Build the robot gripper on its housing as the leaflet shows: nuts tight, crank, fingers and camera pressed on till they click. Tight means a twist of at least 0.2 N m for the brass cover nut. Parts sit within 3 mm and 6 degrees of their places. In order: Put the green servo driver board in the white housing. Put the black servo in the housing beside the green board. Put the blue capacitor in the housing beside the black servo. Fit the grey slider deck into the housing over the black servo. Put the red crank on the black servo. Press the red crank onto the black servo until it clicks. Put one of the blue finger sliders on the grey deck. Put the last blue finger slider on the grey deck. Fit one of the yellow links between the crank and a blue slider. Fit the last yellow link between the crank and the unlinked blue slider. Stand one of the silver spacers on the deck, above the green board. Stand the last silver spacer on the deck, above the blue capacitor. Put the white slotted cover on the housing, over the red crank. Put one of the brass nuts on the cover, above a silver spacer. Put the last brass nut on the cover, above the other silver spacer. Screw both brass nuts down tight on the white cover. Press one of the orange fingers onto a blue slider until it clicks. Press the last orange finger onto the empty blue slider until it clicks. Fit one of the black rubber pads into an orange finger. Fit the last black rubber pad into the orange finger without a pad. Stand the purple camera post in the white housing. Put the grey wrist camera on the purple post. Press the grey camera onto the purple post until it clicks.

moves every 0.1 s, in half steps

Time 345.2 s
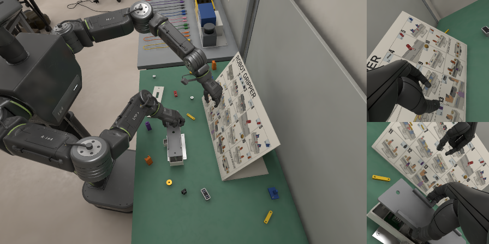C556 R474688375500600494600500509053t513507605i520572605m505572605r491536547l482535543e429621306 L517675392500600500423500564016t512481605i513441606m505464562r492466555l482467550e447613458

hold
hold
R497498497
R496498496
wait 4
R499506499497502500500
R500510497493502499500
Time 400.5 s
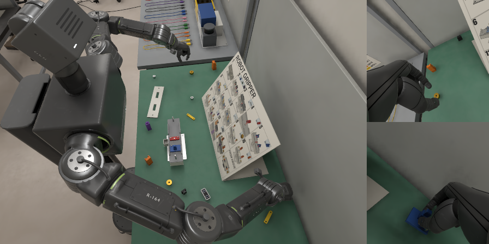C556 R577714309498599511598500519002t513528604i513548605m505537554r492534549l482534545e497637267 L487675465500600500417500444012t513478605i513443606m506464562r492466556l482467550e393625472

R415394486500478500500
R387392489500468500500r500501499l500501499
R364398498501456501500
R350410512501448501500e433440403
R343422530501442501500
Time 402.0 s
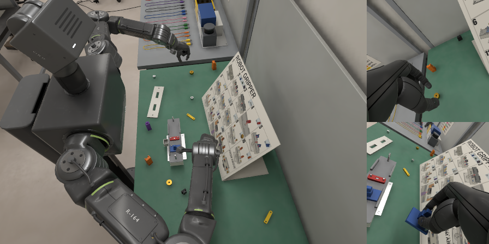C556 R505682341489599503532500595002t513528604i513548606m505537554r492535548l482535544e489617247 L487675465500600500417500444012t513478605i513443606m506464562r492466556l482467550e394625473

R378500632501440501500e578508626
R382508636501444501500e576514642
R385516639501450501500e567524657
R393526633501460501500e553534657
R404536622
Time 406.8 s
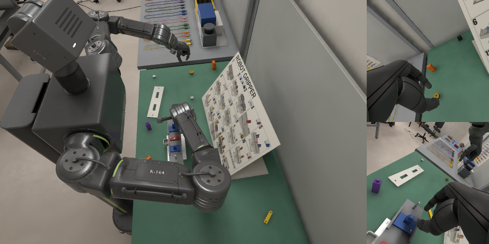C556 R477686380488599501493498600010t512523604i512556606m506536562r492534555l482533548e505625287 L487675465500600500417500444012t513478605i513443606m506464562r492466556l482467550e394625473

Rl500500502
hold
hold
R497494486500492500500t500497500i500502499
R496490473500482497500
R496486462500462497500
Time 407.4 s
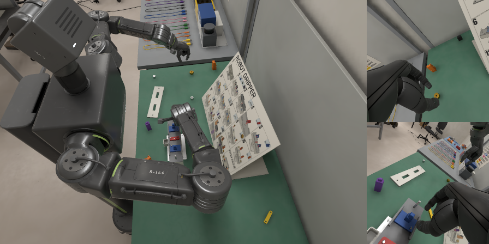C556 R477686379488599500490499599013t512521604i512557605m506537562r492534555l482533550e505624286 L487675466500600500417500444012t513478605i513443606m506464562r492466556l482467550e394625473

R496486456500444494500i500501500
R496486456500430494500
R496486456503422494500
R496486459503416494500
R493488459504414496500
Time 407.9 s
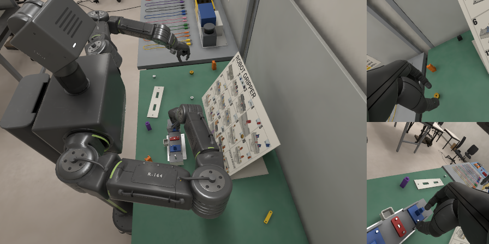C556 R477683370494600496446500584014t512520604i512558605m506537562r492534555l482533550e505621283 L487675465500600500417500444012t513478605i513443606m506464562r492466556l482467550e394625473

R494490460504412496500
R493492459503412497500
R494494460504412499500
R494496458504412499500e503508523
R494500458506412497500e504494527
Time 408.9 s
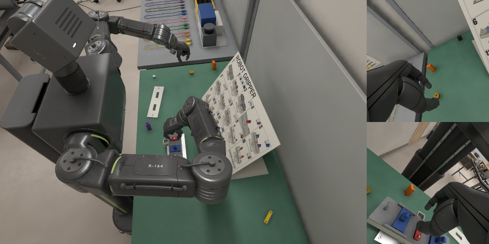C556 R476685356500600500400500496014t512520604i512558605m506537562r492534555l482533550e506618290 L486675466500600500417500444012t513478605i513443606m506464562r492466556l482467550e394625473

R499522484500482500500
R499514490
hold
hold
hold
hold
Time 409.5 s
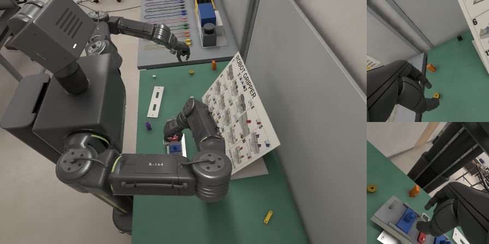C556 R476688355500600500400500491014t512520604i512558605m506537562r492534555l482533550e506618292 L487675465500600500417500444012t513478605i513443606m506464562r492466556l482467550e394626473

R499514487
R500530480
R500546477
R500550483
R499544490
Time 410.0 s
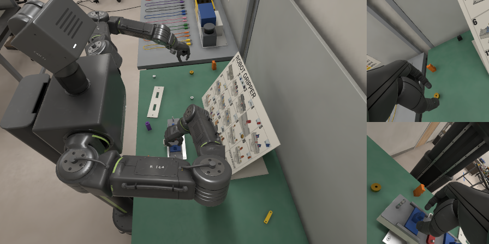C556 R476694352500600500400500491014t512520604i512558605m506537562r492534555l482533550e506621290 L487675465500600500417500444012t513478605i513443606m506464562r492466556l482467550e394626473

R499534496
R499522499
hold
hold
hold
hold
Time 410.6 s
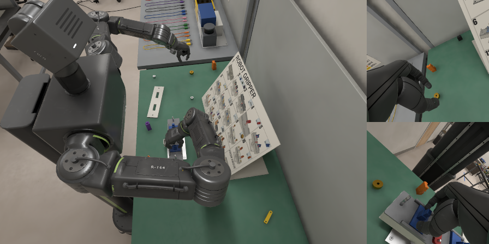C556 R476698352500600500400500491014t512520604i512558605m506537562r492534555l482533550e506625290 L487675465500600500417500444012t513478605i513443606m506464562r492466556l482467550e394626473

Rt500503500i500498500
Rt500505500i500496500
Rt500505500
Rt500504500i500496500
Rt500504500i500496500
Rt500504500i500496500
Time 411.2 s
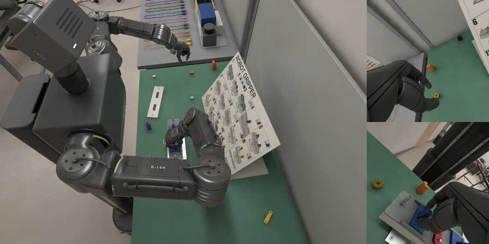C556 R476698352500600500400500491006t512527604i513553605m506537562r492534555l482533550e506625290 L487675465500600500417500444012t513478605i513443606m506464562r492466556l482467550e394626473

Rt500504500i500496500
Rt500502499i500498499
Rt501506498i501494498m500500498r500500499l501500499
Rt501507498i501493498m500500497r500500497l501500498
Rt501507498
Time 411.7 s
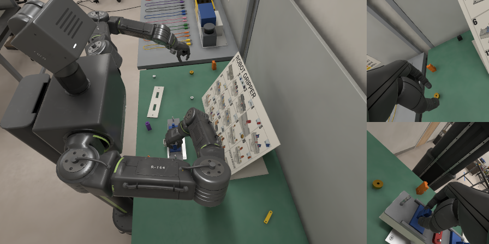C556 R476698352500600500400500491003t513528604i513551605m506537560r492534553l482533549e506625290 L487675465500600500417500444012t513478605i513443606m506464562r492466556l482467550e394626473

Rm500500497l500500498
Rr500500498l500500498
Ri501493498m500500497r500500498
hold
Rm500500497r500501498l500500498
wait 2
R497498497
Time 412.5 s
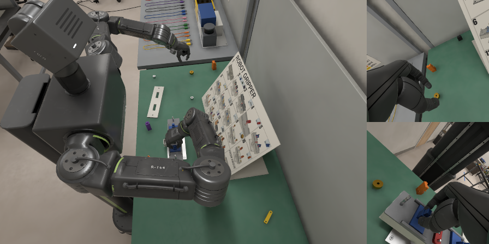C556 R476698352500600500400500491003t513528604i513551605m506537555r492535549l482533545e506625290 L487675465500600500417500444012t513478605i513443606m506464562r492466556l482467550e394626473

R499496496r499501499l500501499e501490499
R497496494501502499500
hold
R499500496
R499502496
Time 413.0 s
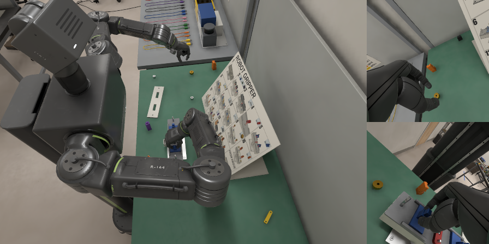C556 R476697352501600500400501492003t513528604i513551605m506537555r491535548l482534544e506623290 L487675465500600500417500444012t513478605i513443606m506464562r492466556l482467550e394626473

hold
hold
hold
Rt500505498i501495498
Rt500502500i500498500
Rt500499500i500501500
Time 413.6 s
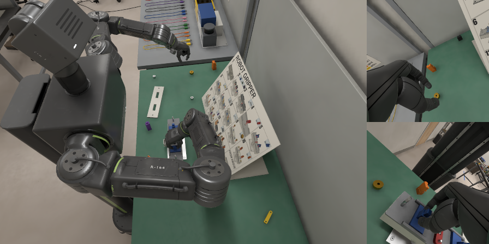C556 R476698352500600500400500492004t513528604i513551605m506537555r491535548l482534544e506623290 L487675465500600500417500444012t513478605i513443606m506464562r492466556l482467550e394626473

Rt500499500i500501500
Rt500498500i500502500
Rt500498500i499503500
R499494499t500496500i499504500
R499486499i500503500m500499503r500499502l500500502
R499474499m500498504r500498503l500499503
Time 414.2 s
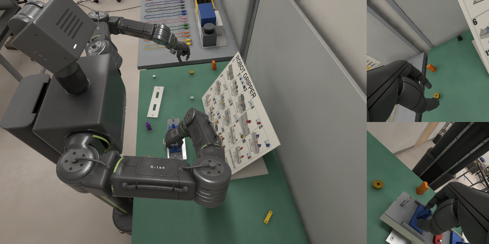C556 R476698352500600500400500492010t512524605i512556605m506537555r491535549l482534544e506623290 L487675465500600500417500444012t513478605i513443606m506464562r492466556l482467550e394626473

R497462497m500500506r500499505
R497446497
R499436499m499501503r500501503l500500501e501460493
R497444508r500500502l500500501e503458506
R496458516l501500501e501466518
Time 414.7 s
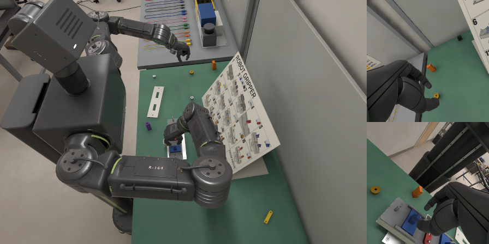C556 R476689352501600501400501492011t512523604i513557605m505536561r491534554l481533547e506618288 L487675465500600500417500444012t513478605i513443606m506464562r492466556l482467550e394626473

R496478516m500500501l501500501e502480521
Rl500500501e501492516
Rl500500501
Rl500500501
hold
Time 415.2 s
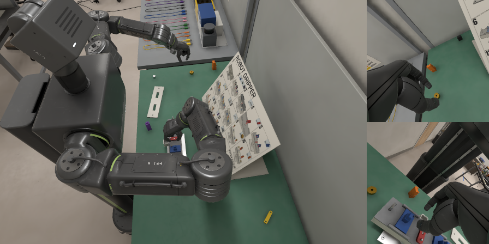C556 R476685354500600500400501492011t512523604i513557605m505536562r491534555l482533549e506615291 L487675466500600500417500444012t513478605i513443606m506464562r492466556l482467550e394625473

hold
Rl501500501
Lt499504501i499496501
Lt499513501i499485501
Lt500524500i500475499
Lt500527498i500474497
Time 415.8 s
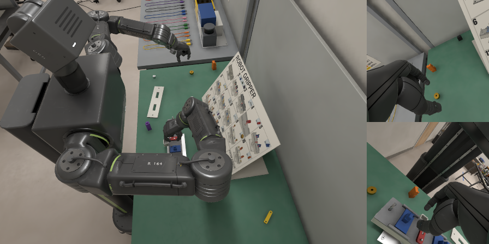C556 R476685354500600500400500492011t512523604i513557605m505536562r491534555l482533550e506615291 L487675466500600500417500444032t512490606i512428607m506464562r492466556l482467550e394625473

Lt501520497i501483497
hold
Lt500504499
hold
hold
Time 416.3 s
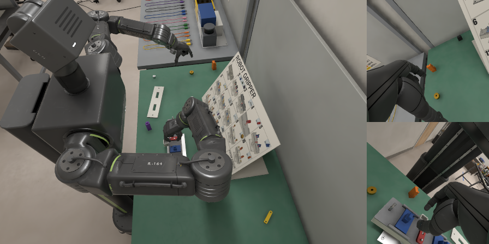C556 R476685354500600500400500492011t512523604i513557605m505536562r491534555l482533550e506615291 L487675465500600500417500444060t513510603i513411604m506464562r492466556l482467550e394625473

hold
R514490486500504500500 L501496476500504500500t500497501i499507501
R532480473500512500500 L504494453500512500500t500492501i499513495
R556470454500532500500 L508496426500534500500t500490498i500516489
R575466442500554500500e483476401 L511500412500556500500t500489492i501512487e514498506
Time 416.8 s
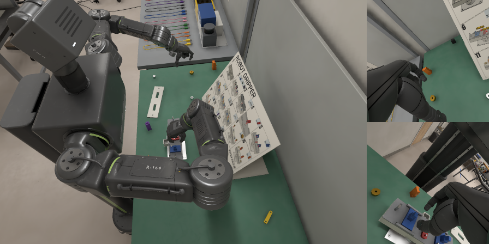C556 R481683351500600500400500500011t512523604i513557606m505536562r491534555l482533550e506614286 L487675459500600500413500451042t512501603i513428596m506464562r492466556l482467550e395624473

R582468437500572500500e473476386 L511504407500576500500t500489487i501510492e510496504
R580472436500584500500e464478383 L511508409500588500500t500490489i501510498e510498504
R576476440500590500500e460482390 L510512417499594499500t501489493i501510500
R573480443500592500500e454484393 L508514424499596499500t501489497i500505500
R570484446500594500500e451486401 L508516429499596499500t501494499i501503500
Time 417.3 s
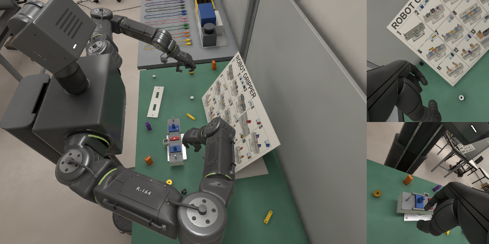C556 R496678339500600500415500552011t512523604i513557605m505536562r491534555l482533550e500610265 L490677443499600500400499506019t514484590i514441592m506464562r492466556l482467550e398623474

R568486449500594500500e450486411 L508518432499596499500i500502500
R565486449500594500500e449488418 L510520433499596499500
R565488449500594500500e449488427 L510522436499596499500t500498500
R565488449500594500500e447486431 L510522439499598499500
R566490447501592499500e450482442 L507524442499598499500t500498500i501503499m500500499r500500499l500500499
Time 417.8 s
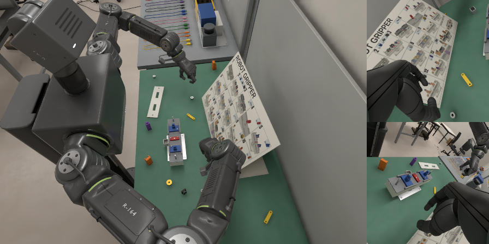C556 R509676330500600500461500592011t512523604i513557606m505536562r491534555l482533550e490607249 L491681431499600501423499564015t514481590i514443592m506464562r492466556l482467550e408620477

R568490446501592499500e452478449 L507526442499598499500t500498500i500499500m500500501r500499500l501500500
R569492445501592499500e455480455 L507530445499596499500i500499500l500500501
R576492440500594500500e457494458 L507534445499596499500l500500501
R582494437500592500500e462506462 L507538448499596499500
R589496433500582500500e472510472 L507540448499596499500r500501500
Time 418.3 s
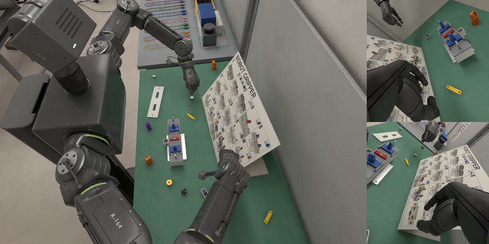C556 R523675319499600500520500598011t512523604i513557606m505536562r491534555l482533550e481605240 L493688421500600501475499597013t514479590i514443592m506464563r492466556l482467550e427617477

R589498433500568497500 L505544449499596499500
R578500442500544497500 L505550449499596499500
R561504453 L505556452500596500500
R538502470499510499500 L504566453500598500500
L503576458500596500500e620534439
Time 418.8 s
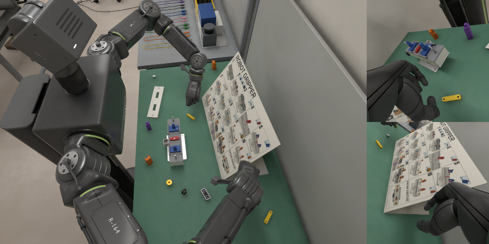C556 R536675310500600500543500590011t512523604i513557605m505536562r491534555l482533550e479607237 L495698412500600501537499593013t514479590i514443592m506464563r492467556l482467550e450619471

L503586463499584501500e611538433
L501590470499570499500
L500584480499546499500
L499568487
L497544494
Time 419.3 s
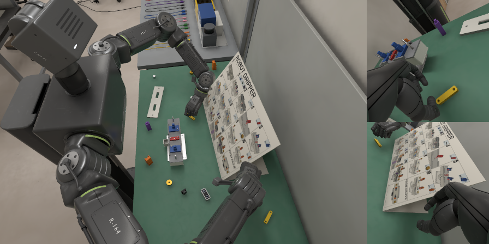C556 R537675309500600500544500590011t512523604i513557606m505536562r491534555l482533550e479607238 L495713408500600500568501573013t514479590i514443592m506464563r492467556l482467550e466626460

L497524497501504499500
hold
R497500500
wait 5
R496498501
hold
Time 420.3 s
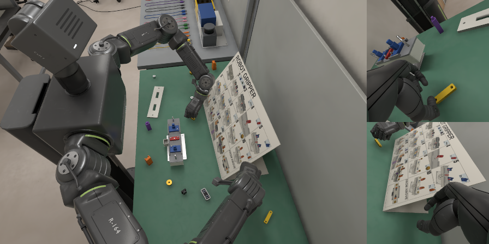C556 R537675309500600500543500590011t512523604i513557605m505536562r491534555l482533550e479607238 L495716407500600500569500572013t514479590i514443592m506464563r492467556l482467550e468628459

hold
hold
L493514510500498500500
L487530518
R499500501 L487544518
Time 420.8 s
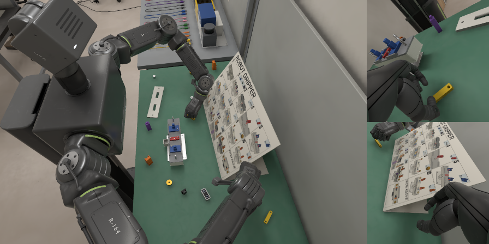C556 R536675309500600500543500590011t512523604i513557605m505536562r491534555l482533550e479607237 L494718409500600500569500573013t514479590i514443592m506464563r492467556l482467550e467629459

L490548513499498499500
L494544506
L497534503
L497522500500500500500
hold
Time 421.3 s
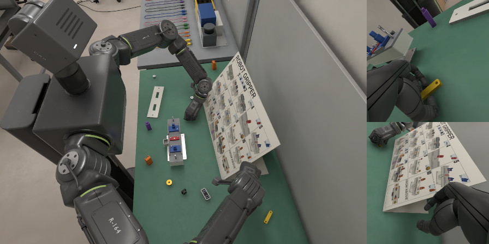C556 R537675310500600500543500590011t512523604i513557605m505536562r491534555l482533550e479607238 L494725410500600500568500573013t514479590i514443592m506464563r492467556l482467550e467633458

hold
R497498500
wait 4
L499500501
hold
hold
L499500501t501497500i500502500
Lt501495500i501505500
hold
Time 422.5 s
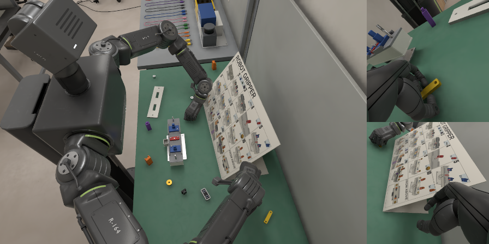C556 R537675310500600500543500590011t512523604i513557605m505536562r491534555l482533550e479607238 L494726410500600500568500573008t515476590i515446591m506464563r492467556l482467550e467634458

Lt500497500i500505500
Li500504500
Lt500499500i500504500
Lt500498500i501504501
Lt500499500i500500501
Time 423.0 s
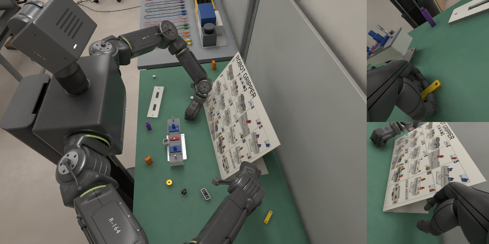C556 R537675310500600500543500590011t512523604i513557605m505536562r491534555l482533550e479607238 L494726410500600500568500573003t515473591i516451592m506464563r492467556l482467550e467634458

Lt500499499i500501499m500500499l500500499
Lt500497497i500504497m500500497r500500498l500500498
Lt501495497i501505497l501500498
Lt501494498i501506498m500500497r500500497l501500498
Lm500500497l501500498
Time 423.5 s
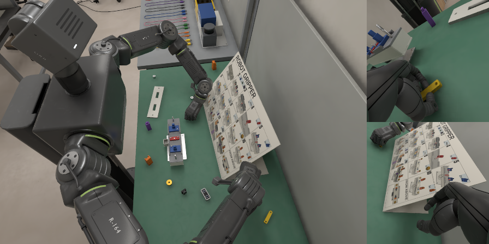C556 R537675310500600500543500590011t512523604i513557605m505536562r491534555l482533550e479607238 L494726410500600500568500573002t515473590i515452591m506463559r492467553l482467548e467634458

Lr500500498
Lm500500497r500500498l500500498
Lr500500498
hold
L497496500m500500498r500500498l500499498
L497478500e501484504
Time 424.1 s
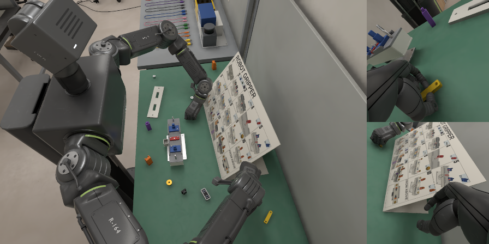C556 R537675310500600500543500590011t512523604i513557605m505536562r491534555l482533550e479607238 L494726410500600500568500573002t515473590i515452591m506463555r492467550l482467545e467634458

L497454497500504500500e500468508
L493420487500512500500m500499498r500499499l500499499
L487392473500522500500
L476376453500534500500
L467372434500544500500e521440490
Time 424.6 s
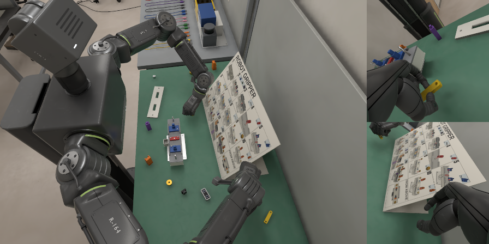C556 R537675310500600500543500590011t512523604i513557605m505536562r491534555l482533550e479607238 L492712407500600500574500567003t515473590i515452592m506462553r492466548l482465544e466626461

L457382410500552500500r500499499l500500499e542444472
L450396391501558501500e561450450
L441420377501560501500e576464429
L436438366500560503500e586478405
L431462359500558503500r499499499e591494385
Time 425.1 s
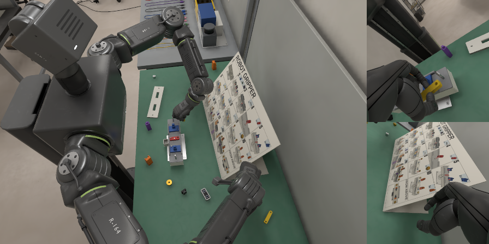C556 R537675310500600500543500590011t512523604i513557605m505536562r491534555l482533550e479607238 L484693387501600500593499537003t515473590i515452592m506462553r492465548l482465543e477617452

L430484357500552503500e590504369
L436508366499542501500
L441526383499530501500
L457538413
L471540444497508500500
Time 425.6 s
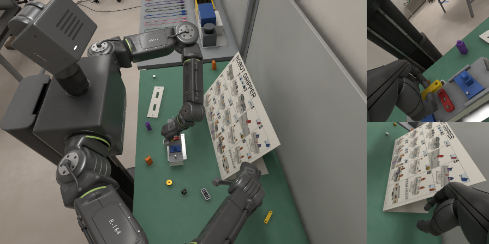C556 R537675309500600500543500590011t512523604i513557605m505536562r491534555l482533550e479607238 L473694363500600501599500511003t515473590i515452592m506462553r491464547l481465543e491620429

L483534472
L490524487
L494514497
hold
hold
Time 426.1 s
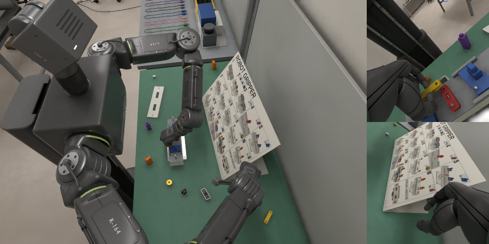C556 R537675309500600500543500590011t512523604i513557605m505536562r491534555l482533550e479607238 L471699360500600500600500510003t515473590i515452592m506462553r491464547l481465543e492624425

hold
hold
L499502501500500503500
L499504501499502507500
L500506500
L500508500
